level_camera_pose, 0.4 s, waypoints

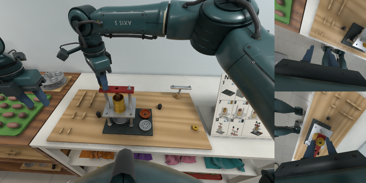R -131 273 336, 0 100 0, -58 0 82, 35. L -343 296 260, 0 100 1, 99 0 12, 42. Base. Camera 538, 0 68 73, 100 0 0
R467568334500600500442500582035 L414574315500600501599500512042 B500500500

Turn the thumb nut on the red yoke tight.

R467568334500600500400500506035
